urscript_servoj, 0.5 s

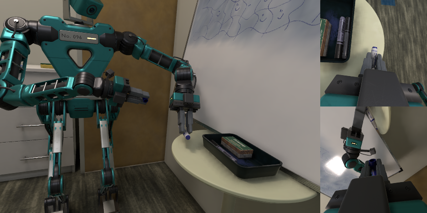R joints 38 6 -60 92 -100 38 -107, 387 215 761, 1 97 -22, -43 -20 -88, 18. L joints 37 63 -47 102 60 -53 21, 529 318 681, 56 -19 -81, -23 -97 7, 15. Torso joints 7. Camera 1036 2 891, -89 39 -23, 38 92 7
servoj([0.6719, 0.1026, -1.0448, 1.6053, -1.7478, 0.6680, -1.8685]) # right
rq_move(206) # right
servoj([0.6498, 1.1057, -0.8167, 1.7833, 1.0421, -0.9317, 0.3747]) # left
rq_move(214) # left
set_torso([0.007])

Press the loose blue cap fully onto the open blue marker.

servoj([0.6273, 0.0239, -1.0036, 1.4843, -1.5666, 0.6328, -2.2741]) # right
rq_move(252) # right
servoj([0.8489, 0.9915, -0.7926, 1.8605, 1.1241, -1.2708, 0.7002]) # left
rq_move(255) # left
set_torso([0.006])
